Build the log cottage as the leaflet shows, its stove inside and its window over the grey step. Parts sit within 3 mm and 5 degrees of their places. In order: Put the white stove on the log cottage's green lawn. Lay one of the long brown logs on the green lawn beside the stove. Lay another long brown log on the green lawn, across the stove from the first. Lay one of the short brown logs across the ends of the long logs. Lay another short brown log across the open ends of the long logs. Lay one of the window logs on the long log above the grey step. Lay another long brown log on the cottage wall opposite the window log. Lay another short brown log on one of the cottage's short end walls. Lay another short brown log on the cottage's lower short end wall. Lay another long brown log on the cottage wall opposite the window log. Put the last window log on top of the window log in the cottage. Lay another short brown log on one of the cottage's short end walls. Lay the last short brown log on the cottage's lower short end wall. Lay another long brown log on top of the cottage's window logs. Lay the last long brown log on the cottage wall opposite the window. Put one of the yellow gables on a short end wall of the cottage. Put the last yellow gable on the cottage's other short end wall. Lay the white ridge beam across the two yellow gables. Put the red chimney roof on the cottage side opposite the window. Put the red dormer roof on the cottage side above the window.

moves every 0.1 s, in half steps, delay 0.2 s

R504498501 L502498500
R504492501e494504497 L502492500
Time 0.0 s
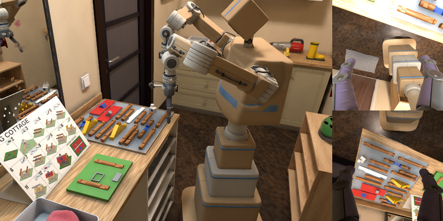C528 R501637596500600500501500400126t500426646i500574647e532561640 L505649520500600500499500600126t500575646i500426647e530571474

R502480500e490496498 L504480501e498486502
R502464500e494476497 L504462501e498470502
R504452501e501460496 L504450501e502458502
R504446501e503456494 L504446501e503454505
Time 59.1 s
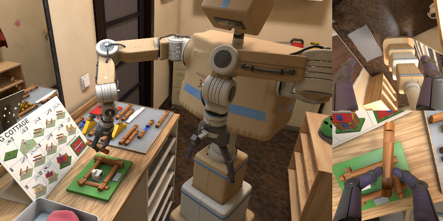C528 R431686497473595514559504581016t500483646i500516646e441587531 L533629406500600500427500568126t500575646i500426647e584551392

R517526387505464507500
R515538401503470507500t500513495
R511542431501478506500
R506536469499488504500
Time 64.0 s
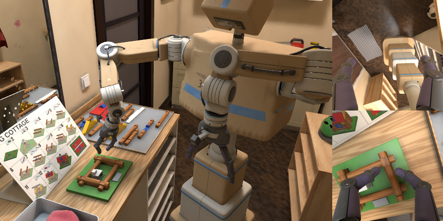C528 R434690507471595507568516572028t500477646i500522646e440591542 L533629406500600500427500568126t500575646i500426647e584552392

R552496614488542490500
R558498611490542490500
R564498610490544490500
R569496609490544490500
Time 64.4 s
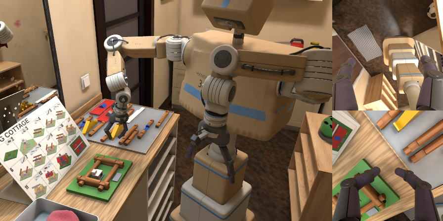C528 R443690533479598505588516544028t500477646i500522646e444590571 L533629406500600500427500568126t500575646i500426647e584552392

R571498607492544488500e594480616
R572500603492542488500e607478602
R573506599492542490500e616474587
R572512605494544491500e620474574
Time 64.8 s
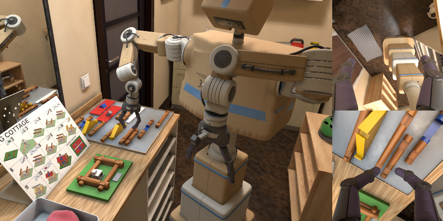C528 R457690557488599503599511512028t500477646i500522646e462587598 L533629406500600500427500568126t500575646i500426647e584552392

R568524601496542489500e606484551
R562534589496536491500
R543538561497526493500
R524534533499514496500
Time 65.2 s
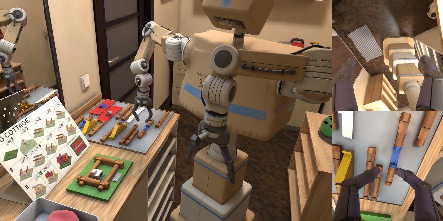C528 R472694579497600501598503480028t500477646i500522646e486582614 L533629406500600500427500568126t500575646i500426647e584552392

R510518512
R504504503
hold
hold
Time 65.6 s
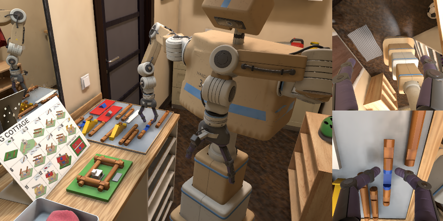C528 R478701588500600500594500467028t500477646i500522646e492584616 L533629406500600500427500568126t500575646i500426647e584552392

hold
hold
R502498498
R503498496
hold
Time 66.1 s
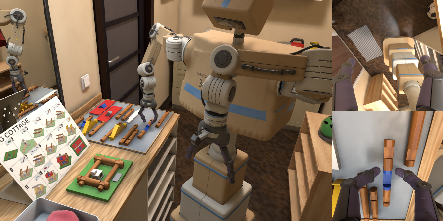C528 R478701588500600500595500467028t500477646i500522646e492584616 L533629406500600500427500568126t500575646i500426647e584552392

hold
R502496500
hold
R499500504502500502500e527518507
R499510504e565552512
R504520501500500500500e568564509
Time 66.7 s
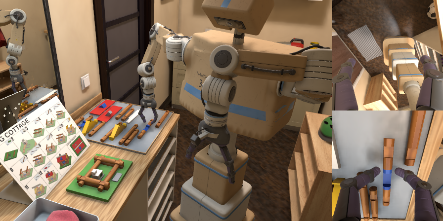C528 R478701587500600500595500467028t500477646i500522646e492584616 L533629406500600500427500568126t500575646i500426647e584552392

R507522497e545556500
R502516498e521538496
R502510498e515526497
R502506500e509516498
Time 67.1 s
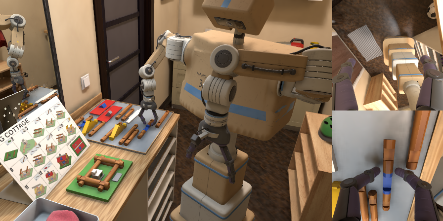C528 R478705588500600500595500468028t500477646i500522646e504596618 L533629406500600500427500568126t500575646i500426647e584552392

hold
hold
hold
R502496498t500504500i500496500
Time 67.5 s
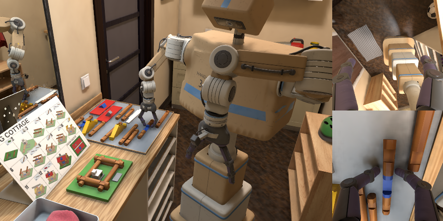C528 R478707587500600500595500468028t500477646i500522646e507600617 L533629406500600500427500568126t500575646i500426647e584552392

hold
Rt500504500i500496500
Rt500504500i500495500
Rt500504500
Rt500501500i500499500
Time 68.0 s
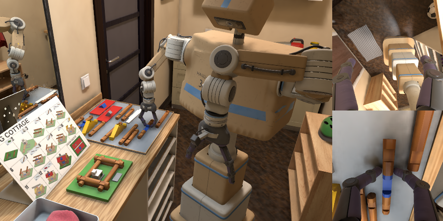C528 R478707587500600500595500468021t500481646i500519646e506599617 L533629406500600500427500568126t500575646i500426647e584552392

Rt500505498i500491497
Rt500510496i500484493
Rt500513494i500479491
hold
Rt500514495
hold
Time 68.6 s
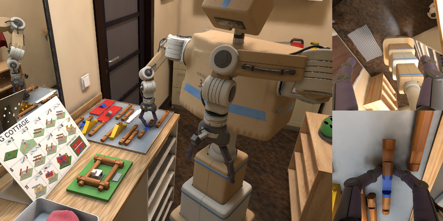C528 R478707587500600500595500468016t500483646i500516646e506599617 L533629406500600500427500568126t500575646i500426647e584552392

hold
R502490500
R502480500
R504470501
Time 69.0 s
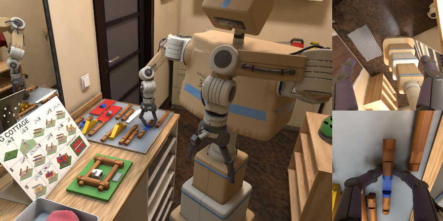C528 R478707587500600500595500468016t500484646i500516646e506599617 L533629406500600500427500568126t500575646i500426647e584552392

R502464500
R502474500
hold
hold
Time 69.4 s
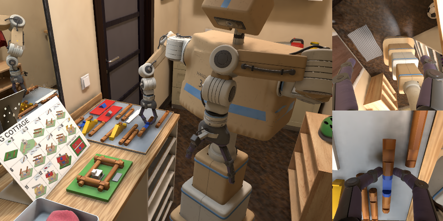C528 R478701587500600500595500468016t500484646i500516646e506595618 L533629406500600500427500568126t500575646i500426647e584552392

hold
R497478493498500500500
R485458481
R460452456e438488492
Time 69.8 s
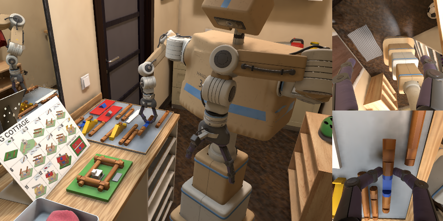C528 R478700587500600500595500467016t500484646i500516646e506594618 L533629406500600500427500568126t500575646i500426647e584552392

R434456428e398500480
R421468414500498500500e369500463
R414478408e356494442
R414486408e356476424
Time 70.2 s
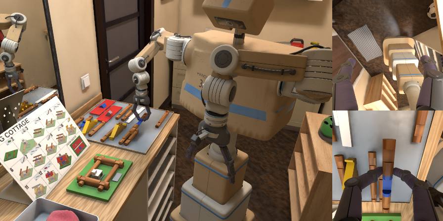C528 R467691575500600499595500468016t500484646i500516646e494591616 L533629406500600500427500568126t500575646i500426647e584552392

R415492402498498500500e365472407
R424496398
R430496395498498502500
R439496391
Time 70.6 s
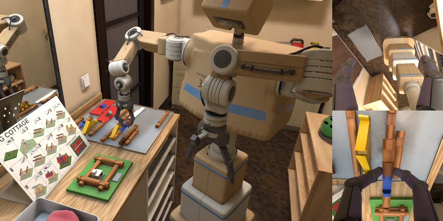C528 R448689555501600499595499469016t500484646i500516646e463588600 L533629406500600500427500568126t500575646i500426647e584552392

R451496383498498502500
R471494376
R493496377
R520496375500498502500
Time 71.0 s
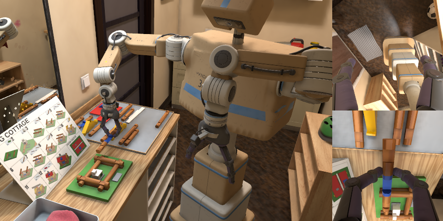C528 R436689530500600498595499470016t500484646i500516646e447588577 L533629406500600500427500568126t500575646i500426647e584552392

R539498379498498502500e481504386
R548506387
R549514395
R539522424
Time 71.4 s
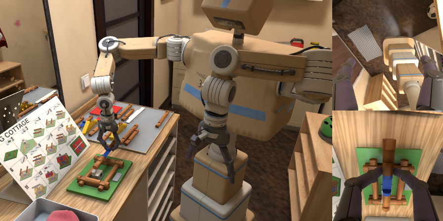C528 R440690503500600498596499471016t500484646i500516646e440589552 L533629405500600500427500568126t500575646i500426647e584552392

R522524459
R511514484498498500500
hold
R502498502
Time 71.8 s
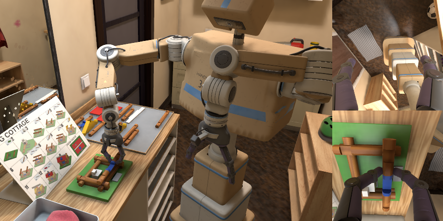C528 R447695489500600498596499471016t500484646i500516646e441593535 L533629405500600500427500568126t500575646i500426647e584551392

hold
hold
hold
R502502502495500503500
R500506502493500505500
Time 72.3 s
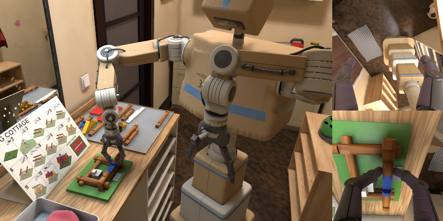C528 R447695489500600497596499472016t500484646i500516646e441594534 L533629406500600500427500568126t500575646i500426647e584551392

R502510502493500503500
R502512502
R502512500
R502510498500500500500
